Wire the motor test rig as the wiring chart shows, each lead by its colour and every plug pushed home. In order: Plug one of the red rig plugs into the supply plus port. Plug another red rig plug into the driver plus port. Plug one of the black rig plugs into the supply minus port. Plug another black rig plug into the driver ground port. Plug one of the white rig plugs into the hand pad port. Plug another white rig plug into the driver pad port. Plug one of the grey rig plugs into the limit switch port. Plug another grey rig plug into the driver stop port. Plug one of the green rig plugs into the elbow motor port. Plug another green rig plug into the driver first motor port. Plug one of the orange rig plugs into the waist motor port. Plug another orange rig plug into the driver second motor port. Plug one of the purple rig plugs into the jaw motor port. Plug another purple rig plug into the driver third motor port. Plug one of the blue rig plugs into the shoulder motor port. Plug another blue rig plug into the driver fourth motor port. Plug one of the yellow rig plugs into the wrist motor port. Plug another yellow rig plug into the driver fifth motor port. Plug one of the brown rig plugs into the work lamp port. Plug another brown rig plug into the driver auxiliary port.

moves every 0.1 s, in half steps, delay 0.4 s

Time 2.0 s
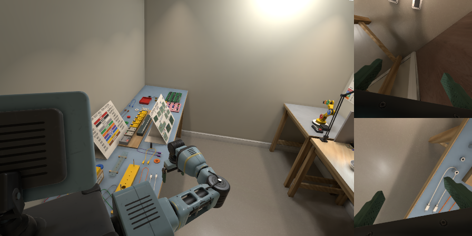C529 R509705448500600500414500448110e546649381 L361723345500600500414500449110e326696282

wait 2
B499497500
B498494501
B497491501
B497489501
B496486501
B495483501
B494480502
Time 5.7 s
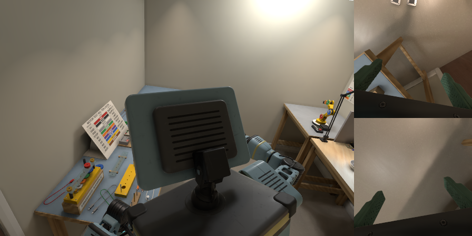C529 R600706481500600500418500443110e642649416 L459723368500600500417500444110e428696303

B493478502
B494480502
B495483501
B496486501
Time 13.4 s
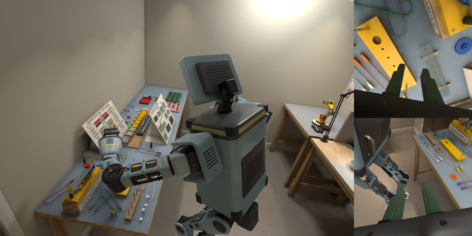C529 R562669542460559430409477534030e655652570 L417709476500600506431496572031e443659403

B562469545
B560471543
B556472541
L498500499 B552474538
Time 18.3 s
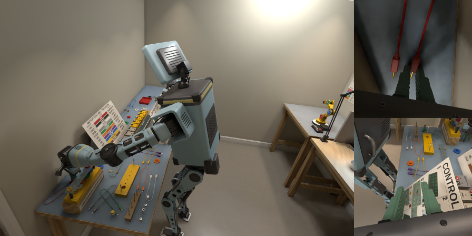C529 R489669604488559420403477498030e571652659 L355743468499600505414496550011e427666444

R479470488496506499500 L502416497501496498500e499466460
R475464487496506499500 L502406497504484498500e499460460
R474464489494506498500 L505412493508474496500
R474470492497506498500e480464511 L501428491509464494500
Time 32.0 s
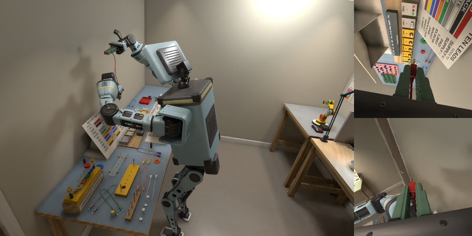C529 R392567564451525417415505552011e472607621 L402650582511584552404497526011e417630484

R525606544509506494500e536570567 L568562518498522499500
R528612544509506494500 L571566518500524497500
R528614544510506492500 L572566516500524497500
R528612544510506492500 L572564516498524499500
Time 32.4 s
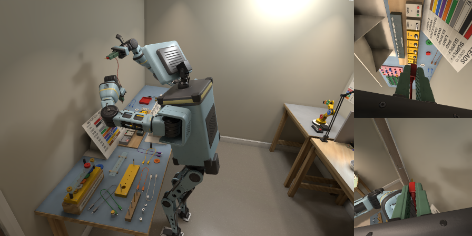C529 R395580570448530420417504555011e476617631 L410658584517585551407497536011e418634485

R524614542509506494500 L565570516498522499500e512534518
R520616534508506496500 L554580514498518499500e511536515
R514618522505504496500 L536594508498512499500e513548506
R506622512 L519608504e515556503
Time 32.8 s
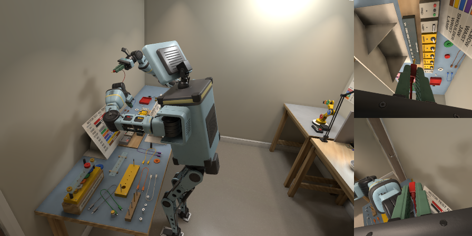C529 R401605579445538425420504560011e486632644 L426672588526585546414499552011e420643488

R501620506 L504614501e517558497
R500618503 L502618501500500500500e520556499
R504610505 L505612506
R508594510 L508594516
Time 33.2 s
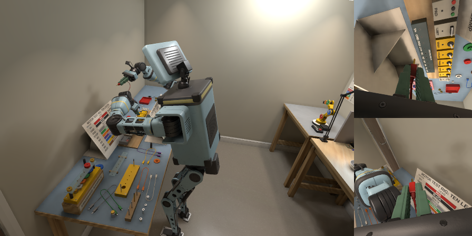C529 R404630585444542428422503563011e496646650 L435692590531585542420500559011e422653490

R512566521 L518568527
R518542527 L522544535
R517522524e527502514 L521524532
R512512518 L515514523
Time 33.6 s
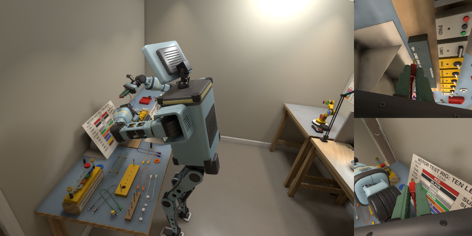C529 R405654586444542428422503563011e502658651 L436715592532585542420500560011e427665492

R504502508 L509506511
hold
R500500500
hold
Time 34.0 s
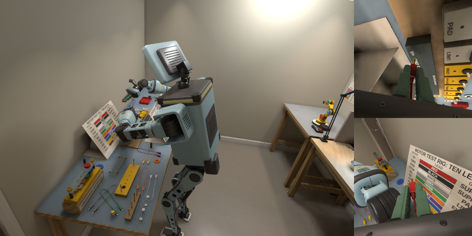C529 R408660591444542428422503563011e508660653 L440722598531585542420500560011e432667498

hold
L494502501
L490508500
L487512501
L487516501500500497500
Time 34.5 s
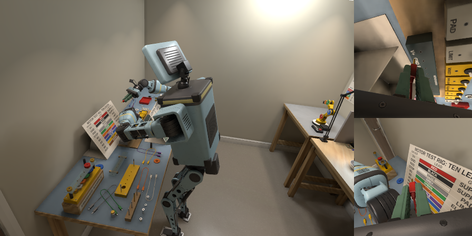C529 R408660591444542428422503563011e508660653 L440722598531585543420500559011e432668499

L490518500
L494518498500500500500
L497512500
L500510500
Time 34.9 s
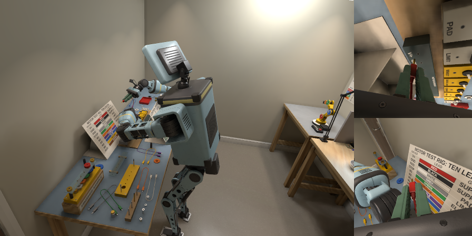C529 R408660591444542428422503563011e508660653 L438724598532585542420500560011e433668500

hold
hold
hold
L500508500
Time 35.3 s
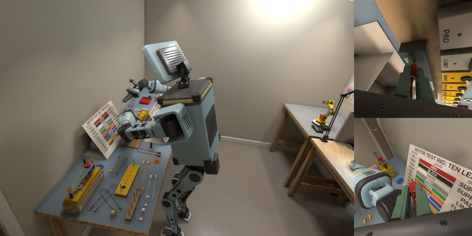C529 R408660591444542428422503563011e508660653 L437727598532585542420501560011e434669500

L500512500
L500520500
L500524500
L500524500
L502524501
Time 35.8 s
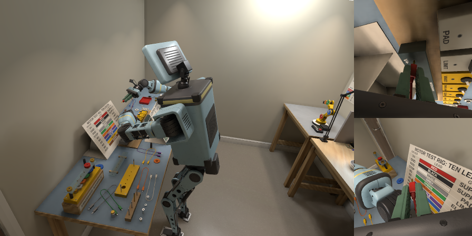C529 R408660591444542428422503563011e508660653 L437728598532585542420501560011e434670500

L502520501
hold
hold
L500508500500500500500
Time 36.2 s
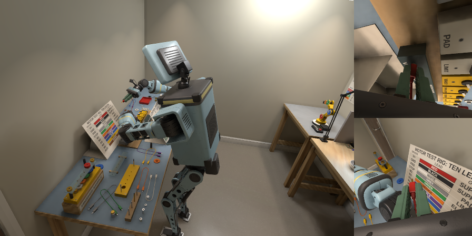C529 R408660591444542428422503563011e508660653 L437730598533584543420501560011e435671500

L500500500500500500510
L500498500
hold
hold
L500498500
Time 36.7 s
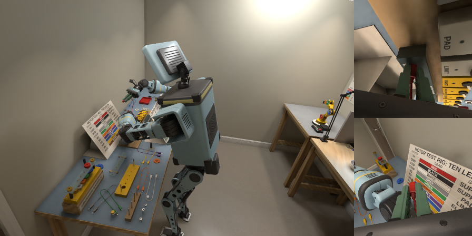C529 R408660591444542428422503563011e508661653 L437730598533584543420501560019e435671500

L497492498
L492482490e488486489
R500502497503500500500 L487468481e479480478
R499504494 L479454471
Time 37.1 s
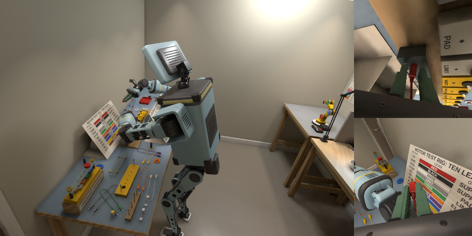C529 R408660591444542428422503563011e508660653 L437730598533584543420501560021e435671500

R498510489507496497500 L470444456
R496514485511494495500 L459432447
R496522478516492494500 L457430436
R497530469519490494500 L459434427500498500500
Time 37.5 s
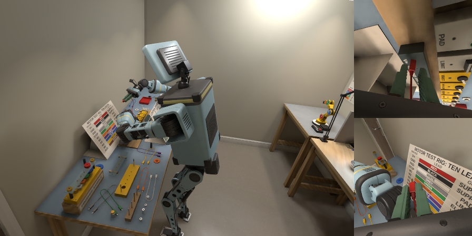C529 R408660591444543429422503563011e508660653 L434723595532584543420500560021e431668496

R502534462526488491500 L472446419503498500500e472478414
R507540456532488489500 L488460416505498496500
R512546448538486488500 L509478411509496494500
R516548443541482487500 L524490407512496494500
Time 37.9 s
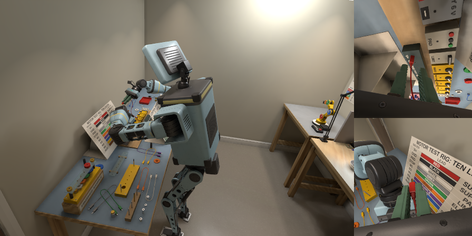C529 R408665586450552431418499558011e503658651 L425709581532584544419500559021e424662482

R517550441544482487500 L532498405512496494500
R517550441545482485500 L534498407513496492500
R518548444545482485500 L535498405515498493500
R518548444545482485500 L534498404515498493500e540494384
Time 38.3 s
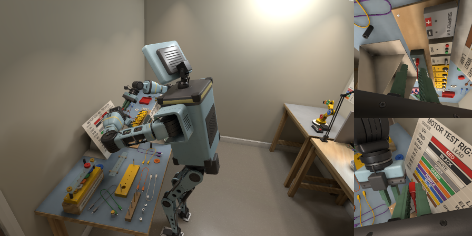C529 R410674575463573443412492547011e493654646 L426703562532580550418498557021e422662459

R516548445546482486500 L532498405513496495500
R516548450546482486500e440470419 L532500410512496494500
R510548461545482485500 L526500425509498494500
R503554475545482485500 L519498445508498496500
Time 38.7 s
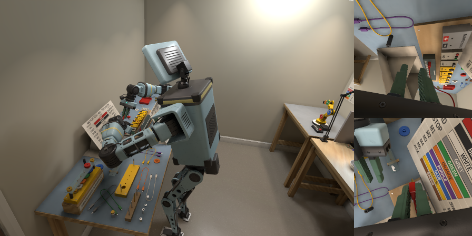C529 R413685563478592466406489531011e479649634 L433702541534573559416496554021e429663433

R496564492545482485500 L513500468505500496500
R489564505542482488500 L506500485
R488568511537484489500 L502500494
R488570514529488491500
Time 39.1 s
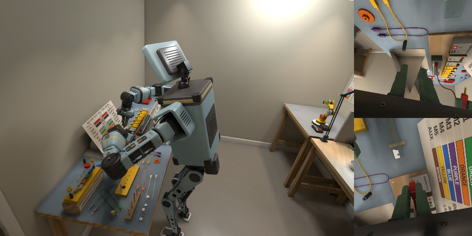C529 R416696554492600497401492515011e468644615 L439702525535568565414495551021e440659415

R492568519518492495500
R496562527508496499500e503522492
R497548535
R500532539500500500500
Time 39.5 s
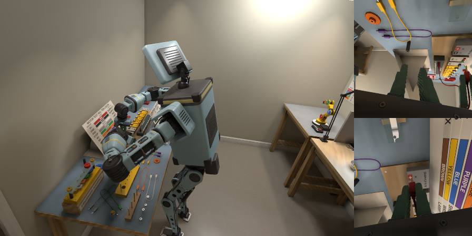C529 R413711556500597524400499502011e463647600 L440702523536567565414495552021e441659413

R499520533
R498512523
R499504512
hold
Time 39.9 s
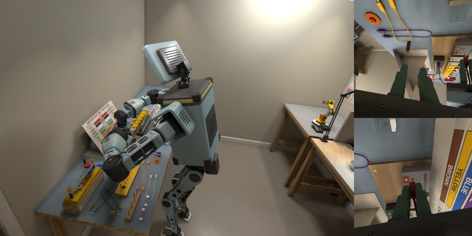C529 R413721563500596528400500500011e465651601 L440702523536567565414495552021e441659413

R500500500
hold
hold
hold
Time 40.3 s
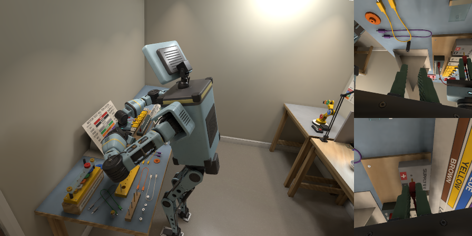C529 R412723566500596528400500500011e465652603 L440702523536567565414495552021e441659413

R500504500
R502508501
R502514501
R502518501498500499500
R502522501
R500522500
R501522498
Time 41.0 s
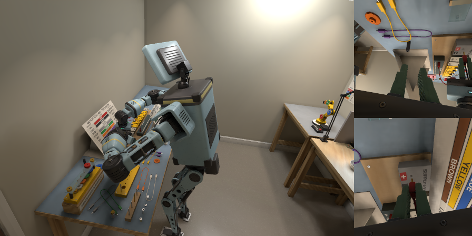C529 R413724566500596528400500500011e466653603 L440702523536567565414496552021e441659413

R500526500
R500524500
R500524500
R500520500
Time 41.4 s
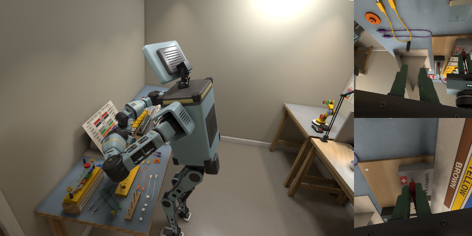C529 R413728566501596527400500500011e466655602 L440701523536567565414495552021e441658413

hold
hold
R500508500500500500500
R500500500500500500510
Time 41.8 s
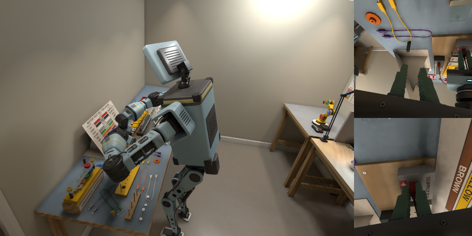C529 R413730566500596528400500500011e466656601 L440702523536567565414495552021e441659413

R500498500
hold
hold
R500498500 L500502500500500500509
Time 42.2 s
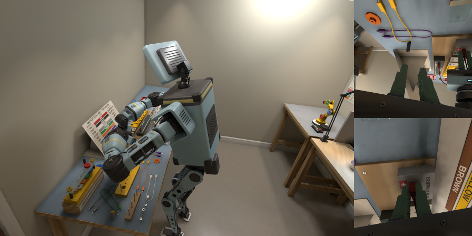C529 R413730566501596528400501500019e466656601 L440702523536567565414496552021e441659413

R500492497e496488499
R499480494
R501464488
R502448484
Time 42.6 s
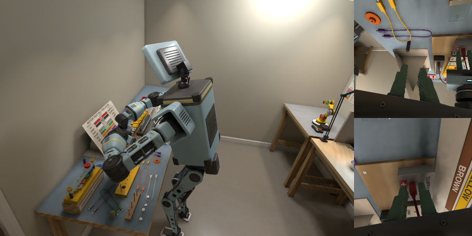C529 R413730566500596528400500500021e466656601 L440702523536567565414495552026e441659413

R501430481
R501418478 L500498500
R500408486501496498500e490450503 L496492499500500503500
R504406498500492497500e492446514 L491482499501500506500
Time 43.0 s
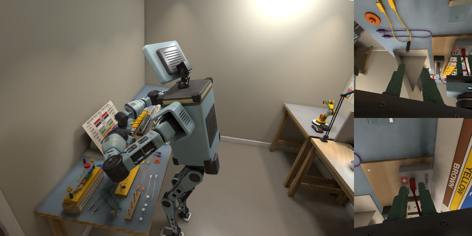C529 R413722564500596528400500500021e465652602 L440702523536567565414495552030e441659413

R509412521498484496500e502450538 L481462496500504510500
R517424546496476495500e513456561 L471442496500506514500
R520434573496466495500 L458422497499508519500
R523446589495460494500 L453414497499510522500
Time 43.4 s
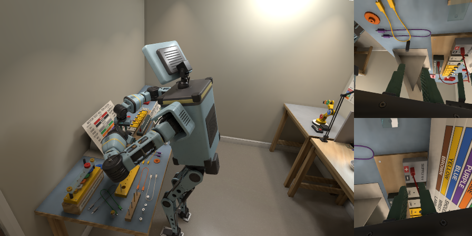C529 R413703561500596528400501497021e463642603 L439700523535567566415493552030e441658413

R527452597496456492500 L450414494500510524500
R527454600496456492500 L447418495500510524500
R527456600496456492500e561472590 L446424494500510524500
R527458600496456492500e564472582 L446428494499510526500
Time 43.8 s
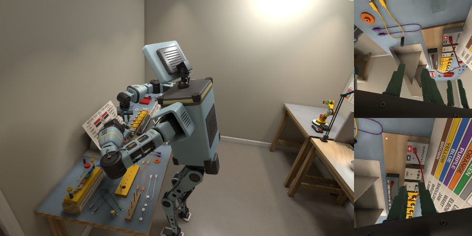C529 R417688575497597525404503473021e468633620 L431684522529571564419483556030e438652413

R525462593496458492500e564480569 L450434494500510524500e482468515
R523468582495462494500e558486556 L456440496499510522500
R516476560496472495500 L468456497500506514500
R511486537498482496500 L480474498499504509500
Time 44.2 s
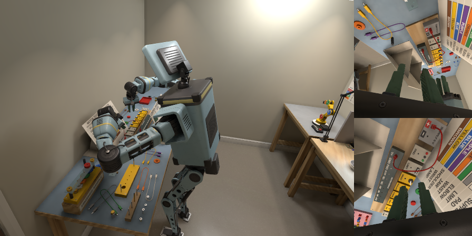C529 R423679596494598520418506443021e481628639 L419668520520576562429468562030e433646416

R505492518 L490488498499502504500
hold
hold
L500500500
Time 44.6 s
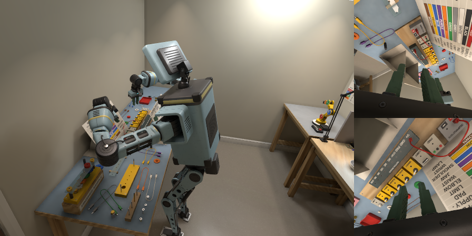C529 R427673610493599515433507426021e491626648 L412658520514579560436460566030e431641419

hold
B501499501
B502496501
B502494500
B502492500
B502490501
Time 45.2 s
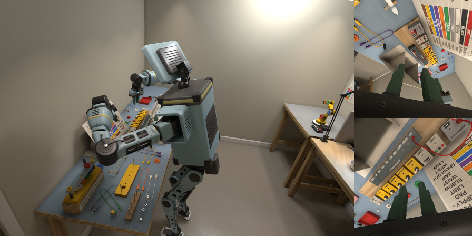C529 R427673611494599515433507426021e491626649 L412657519513579560437460566030e431641419

B502487501
B503485501
B504483501
B505481502
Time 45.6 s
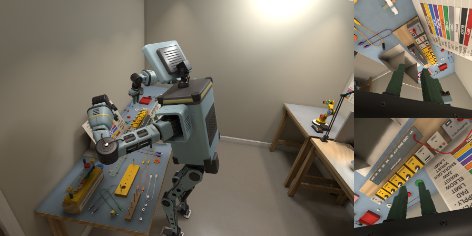C529 R427673614494599515433507426021e491626652 L412657522513579560436460566030e431641422

B505479502
B505477502
B506475501
B506474502
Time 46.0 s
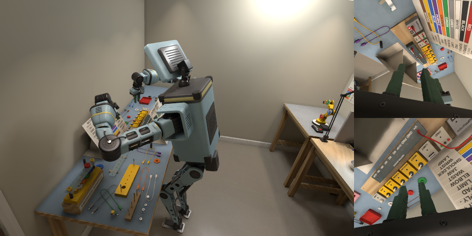C529 R428673620493599515434507426021e492626659 L413657529513579560436460566030e433641429

B507472502
B507470502
B507468502
B507467503
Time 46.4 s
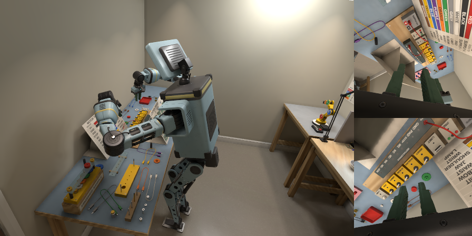C529 R429673630493599515434507425021e493626670 L414657538513579560436460566030e434641440

B508466503
B509465503
B509463502
B509462503
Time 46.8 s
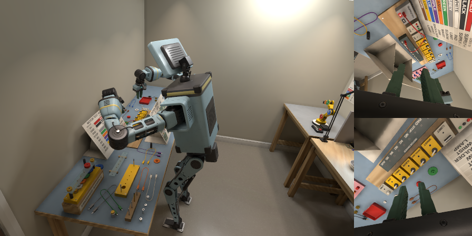C529 R430673643493599515434507425021e493626683 L416657551512579561435460565030e437641453

B509462503
B509461503
B509460503
B509460503
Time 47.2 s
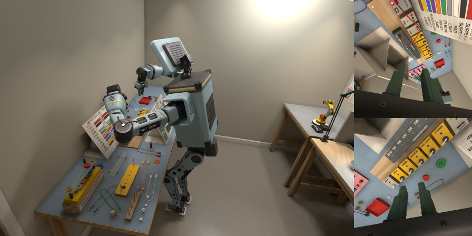C529 R431673657493599515435507424021e494626699 L417657566512579561435460565030e439641468

B509460503
B509459503
B509459503
B510459503
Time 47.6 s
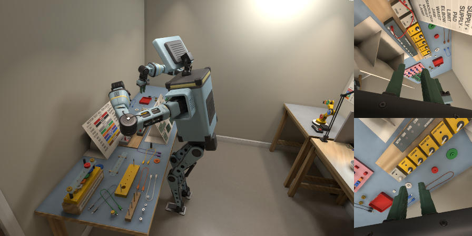C529 R432673674493599515436507424021e495626716 L419657582511579561434460564030e442641484

B510460503
B509460503
B509460503
B509461503
